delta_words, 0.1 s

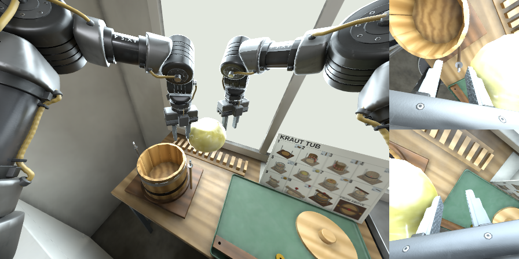R 151 336 447, 4 100 1, 95 -4 31, 38. L -52 336 383, -5 100 -2, 95 5 31, 38. Base. Camera 682, 0 62 78, 100 0 0

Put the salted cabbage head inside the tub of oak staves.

R left 11 up 4 near 5 tipnear 1 ccw 1 tipleft 3 open 4 L right 10 up 6 away 1 tipaway 1 tipright 3 open 4 B500500502
